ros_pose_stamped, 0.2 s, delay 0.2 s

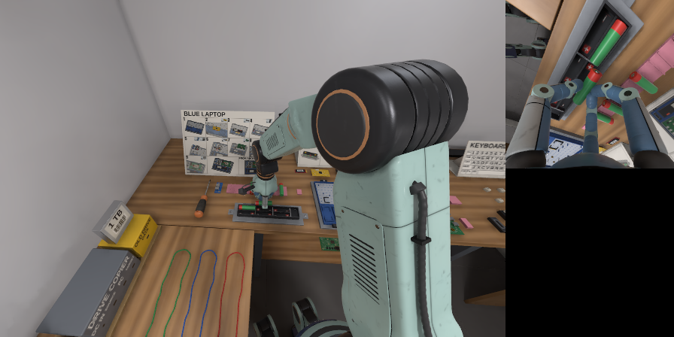R 429 -6 58, 1 -1 -100, 94 -35 1, 10, tips 0 -20 145, 6 8 142, -6 8 142. Base. Camera 53 181 637, 67 -25 -70, -35 -94 0
pose: {position: {x: 0.4287, y: -0.0062, z: 0.0576}, orientation: {x: 0.821, y: 0.570, z: 0.002, w: 0.005}}
gripper: {position: 0.0104}
thumb: {thumb_x: 0.0000, thumb_y: -0.0198, thumb_z: 0.1455}
index: {index_x: 0.0062, index_y: 0.0078, index_z: 0.1417}
middle: {middle_x: -0.0061, middle_y: 0.0077, middle_z: 0.1419}
base: {forward: 0.0000, left: 0.0000, turn_left: 0.000}

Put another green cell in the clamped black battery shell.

pose: {position: {x: 0.4242, y: -0.0074, z: 0.0527}, orientation: {x: 0.841, y: 0.541, z: 0.000, w: 0.001}}
gripper: {position: 0.0000}
thumb: {thumb_x: 0.0000, thumb_y: -0.0062, thumb_z: 0.1390}
index: {index_x: -0.0013, index_y: -0.0005, index_z: 0.1352}
middle: {middle_x: 0.0016, middle_y: -0.0011, middle_z: 0.1355}
